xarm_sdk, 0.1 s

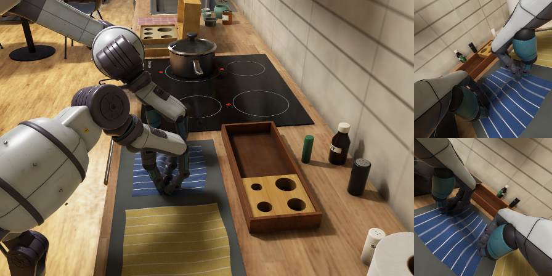R 593 23 933, -1 0 -100, 85 53 -1, 0, tips 21 46 155, 30 59 154, 6 60 155. L 552 167 933, 0 0 -100, -100 -3 0, 3, tips 21 -47 155, 30 -81 154, 6 -61 155. Base. Camera 840 -619 1483, -19 82 -53, 97 23 0
right.set_servo_cartesian([593.2, 22.6, 933.5, -179.7, -0.2, 121.9])
right.set_gripper_position(0)
right.move_thumb(20.9, 46.0, 154.9)
right.move_index(30.1, 59.1, 153.8)
right.move_middle(6.0, 60.5, 154.7)
left.set_servo_cartesian([552.4, 166.6, 933.5, 179.9, -0.2, -88.4])
left.set_gripper_position(22)
left.move_thumb(20.9, -47.2, 154.8)
left.move_index(29.6, -80.7, 154.5)
left.move_middle(6.1, -60.8, 154.7)
base.move(0.0, 0.0, 0.0)

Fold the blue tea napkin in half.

right.set_servo_cartesian([595.6, 23.0, 929.0, -180.0, -0.1, 121.9])
right.move_thumb(21.9, 58.0, 150.8)
right.move_index(29.6, 56.1, 152.3)
right.move_middle(6.0, 58.0, 153.2)
left.set_servo_cartesian([554.9, 167.7, 928.9, 180.1, -0.1, -88.3])
left.set_gripper_position(0)
left.move_thumb(22.0, -58.8, 151.3)
left.move_index(29.6, -75.6, 153.5)
left.move_middle(6.1, -58.3, 153.7)
base.move(-0.2, 0.1, 0.0)
